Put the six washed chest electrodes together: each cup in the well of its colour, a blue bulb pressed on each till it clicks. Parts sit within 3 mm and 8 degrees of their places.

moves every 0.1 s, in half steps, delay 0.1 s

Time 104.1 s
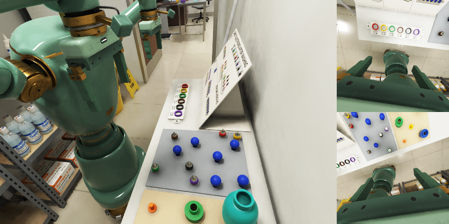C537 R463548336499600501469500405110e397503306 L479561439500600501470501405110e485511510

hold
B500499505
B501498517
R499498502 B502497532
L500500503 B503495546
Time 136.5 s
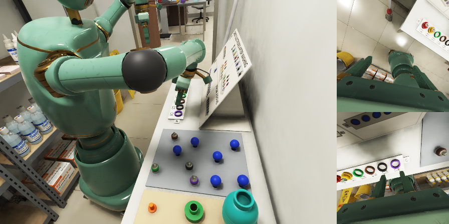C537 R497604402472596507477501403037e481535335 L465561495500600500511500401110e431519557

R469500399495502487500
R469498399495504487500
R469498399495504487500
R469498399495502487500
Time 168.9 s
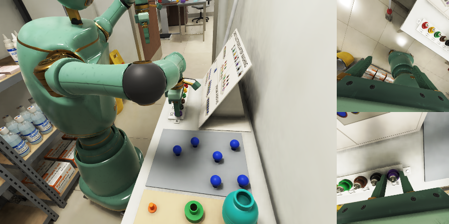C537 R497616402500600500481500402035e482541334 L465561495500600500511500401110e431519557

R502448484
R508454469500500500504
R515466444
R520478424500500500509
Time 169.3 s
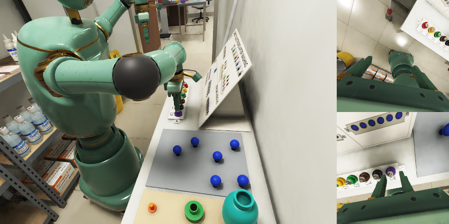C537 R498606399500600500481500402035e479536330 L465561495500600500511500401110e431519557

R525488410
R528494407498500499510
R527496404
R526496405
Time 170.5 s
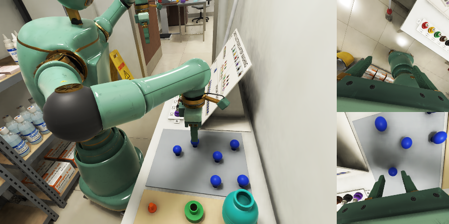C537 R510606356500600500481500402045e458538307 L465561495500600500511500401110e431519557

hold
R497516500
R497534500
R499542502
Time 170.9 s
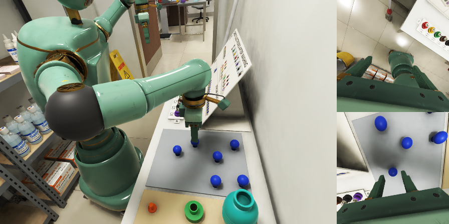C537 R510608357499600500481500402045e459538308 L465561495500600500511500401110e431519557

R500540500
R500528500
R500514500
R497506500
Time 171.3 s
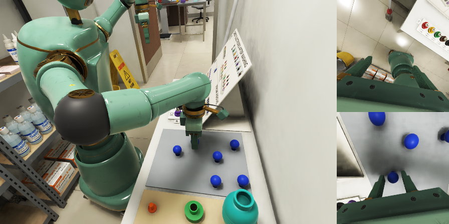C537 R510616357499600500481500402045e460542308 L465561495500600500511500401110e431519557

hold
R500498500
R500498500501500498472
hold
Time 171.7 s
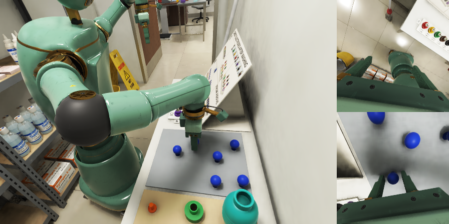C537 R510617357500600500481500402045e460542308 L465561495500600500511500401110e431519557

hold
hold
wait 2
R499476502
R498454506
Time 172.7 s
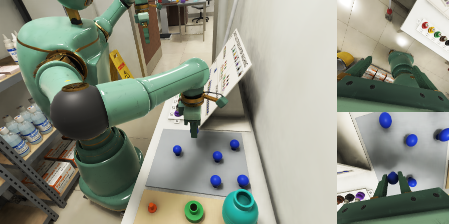C537 R510606361500600500481501402028e460538309 L465561495500600501511501401110e431519557

R497488594
R498494599
R498496602
R497496604
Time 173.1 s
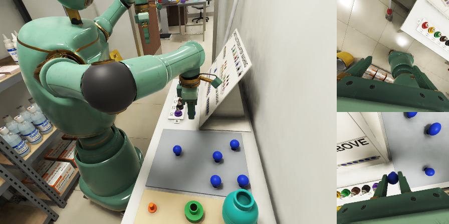C537 R510602378500600500481500402028e472534321 L465561495500600501511501401110e431519557

R497498604
R497496604
R497496604
R497496604
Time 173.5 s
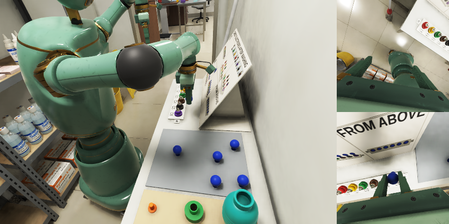C537 R509601403500600499481499402028e483533338 L465561495500600501511501401110e431518557

R498498602
R498496602
R497496604
R497496604
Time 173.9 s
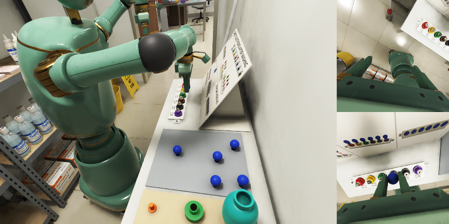C537 R509601426499600500481499402028e489533358 L465561495500600501511501401110e431518557

R498496602
R498498599
R499504590
R500510576
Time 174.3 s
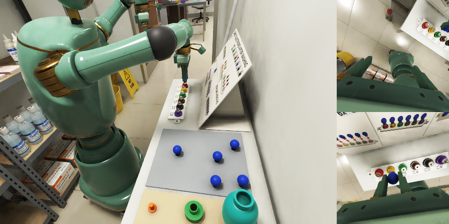C537 R508600449499600499481499402028e490534380 L465561495500600501511501401110e431518557

R498518550
R500524527
R503516510
R502504501
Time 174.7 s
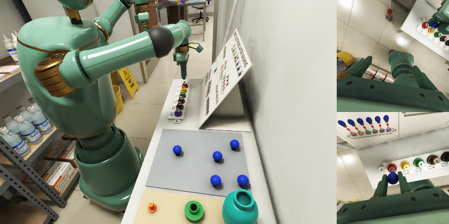C537 R508604461500600500481500402028e488538393 L465561495500600501511501401110e431519557

hold
hold
R500500500
R498504499
R497508498
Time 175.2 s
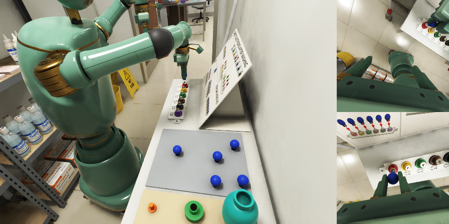C537 R509605461500600500481500402028e488538393 L465561495500600500511500401110e431519557

R500510497
R500510497
R498510499
R500510500
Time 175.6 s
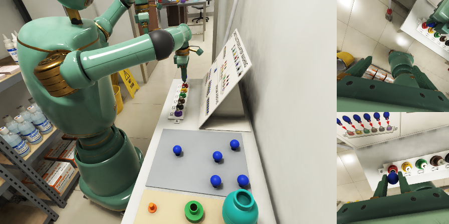C537 R508607461500600500481500402028e488540392 L465561495500600500511500401110e431519557

R500510500
R498512499
R497510500
R498510499
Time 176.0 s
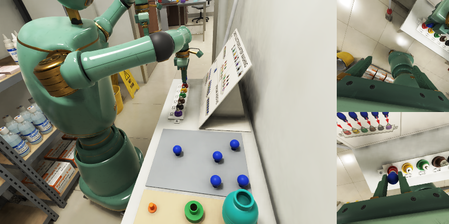C537 R508610461500600500481500402028e488541393 L465561495500600500511500401110e431519557

R498512499
hold
R500500500
hold
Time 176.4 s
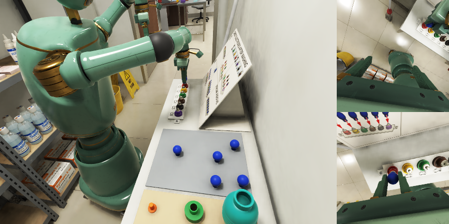C537 R508610461500600501481501402028e488541393 L465561495500600500511501401110e431519557

hold
hold
hold
hold
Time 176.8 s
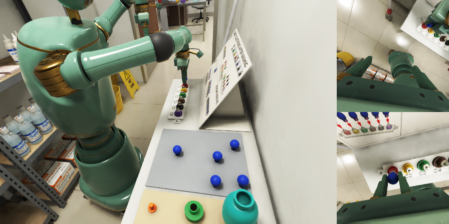C537 R509610461500600500481500402028e488541393 L465561495500600500511500401110e431519557

R498500499500500500514
R497500500500500500510
hold
R498498499
R498486499
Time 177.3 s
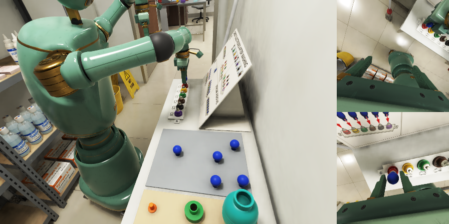C537 R508610461500600500481500402038e488541393 L465561495500600500511500401110e431519557

R498464499
R497448490
R497448473
R493460451500500500505
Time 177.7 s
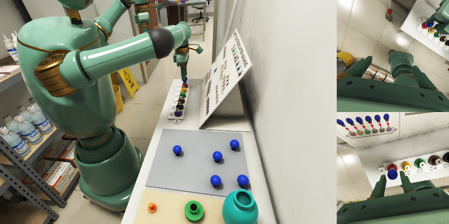C537 R508603460500600500481500402038e488537391 L465561495500600500511500401110e431519557

R490478424
R489492406
R486500396
R487504392
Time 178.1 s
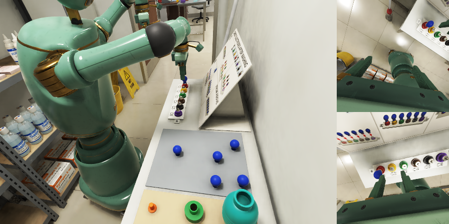C537 R506598445501600501481501402043e490532375 L465561495500600500511500401110e431519557

R487504392
R487504392499502502504
R487506392
R487506392
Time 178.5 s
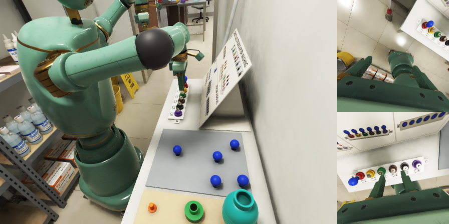C537 R503598422501600501481501402043e487530351 L465561495500600500511500401110e431519557

R487506392
R487506392496500502505
R486504389497500500505
R486504389499500502497
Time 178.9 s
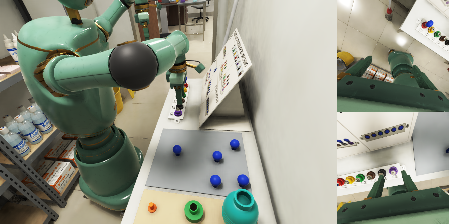C537 R501600398500600501480501402048e478531330 L465561495500600500511500401110e431519557

R487506392
R487506392
R487506392
R485506393
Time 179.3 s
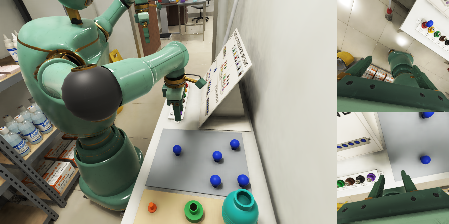C537 R498601374500600501480501402045e462534311 L465561495500600500511500401110e431519557

R488510400
R489516416
R492524440
R496522465
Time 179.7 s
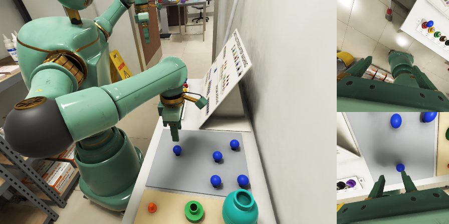C537 R495603353500600501481501402045e446540300 L465561495500600500511500401110e431519557

R499512484497500500500
hold
hold
R500516500
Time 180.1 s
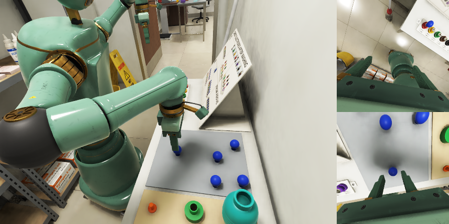C537 R494606349500600500481500402045e443541299 L465561495500600500511500401110e431519557

R500534500
R500542500
R499540502
R497528500
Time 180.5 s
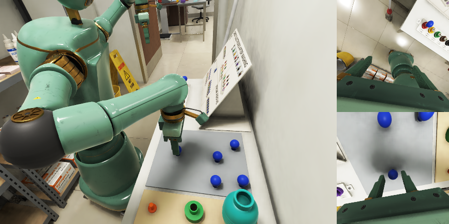C537 R494612349500600500481500402045e444543299 L465561495500600500511501401110e431519557

R498514499
R498506499
hold
hold
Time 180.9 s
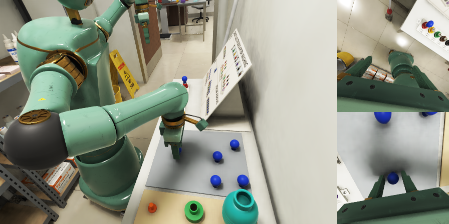C537 R494617349500600500481500402045e445544299 L465561495500600500511501401110e431519557

R500498500500500500472
hold
hold
hold
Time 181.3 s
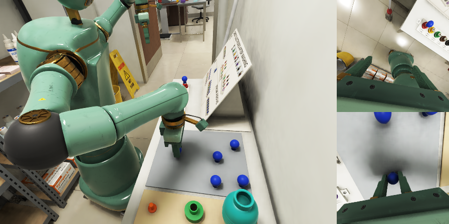C537 R494617349500600500481500402028e445544299 L465561495500600500511500401110e431519557

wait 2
R500474503
R500450507
R500440524
R503442544500500500500
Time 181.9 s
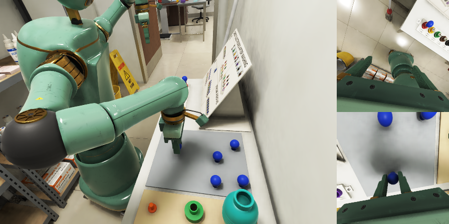C537 R495613349500600500481500402028e444543299 L465561495500600500511501401110e431519557

R508460567e549466528
R509478587
R511488601
R511496609
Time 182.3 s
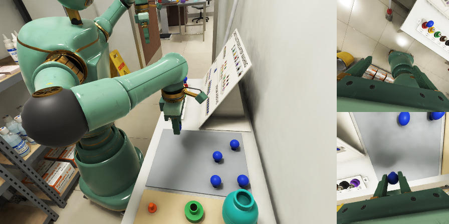C537 R496602363500600499480499402028e455536305 L465561495500600501511501401110e431519557

R511498611
R511498611
R512496610
R511498609
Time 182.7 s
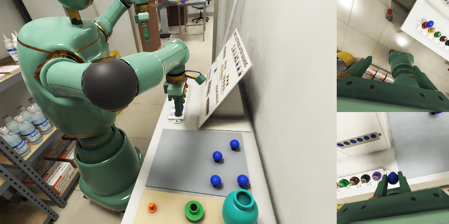C537 R499602384500600499480499402028e473533322 L465561495500600501511501401110e431519557

R510498610
R511498611
R511498611
R512496610
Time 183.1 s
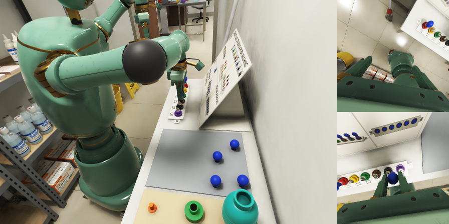C537 R502601411499600499481499402028e485532343 L465561495500600501511501401110e431519557

R512496610
R511498609
R510504599
R511510584
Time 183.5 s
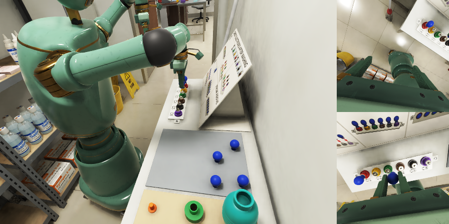C537 R504601435499600499480499402028e490533366 L465561495500600501511501401110e431519557

R507520559
R504526532
R503518512
R500506503501500498500
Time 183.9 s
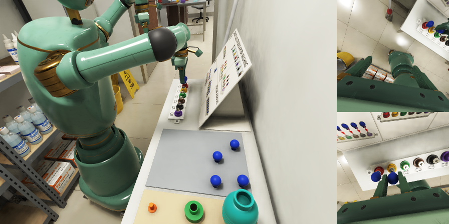C537 R506604449499600499481499402028e490536380 L465561495500600501511501401110e431519557

hold
hold
hold
R501502498
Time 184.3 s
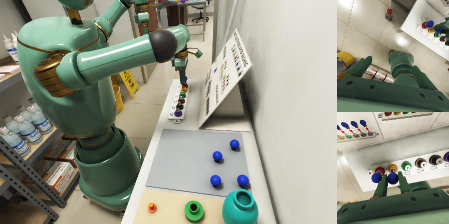C537 R506605449500600500481500402028e490537380 L465561495500600500511500401110e431519557

R502508497
R501510496
R500510497
R498510499
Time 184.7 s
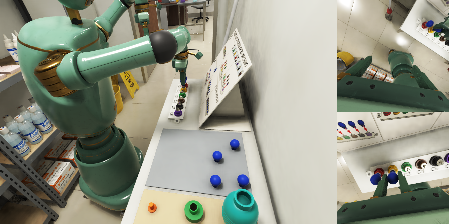C537 R506607449500600500481500402028e490538380 L465561495500600500511500401110e431519557

R499510502
R499510502
R498510499
R498510499
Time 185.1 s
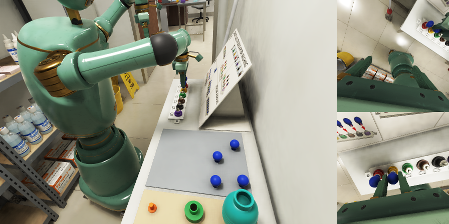C537 R506610449500600500480500402028e490539380 L465561495500600500511500401110e431519557

R498512499
hold
R500500500
hold
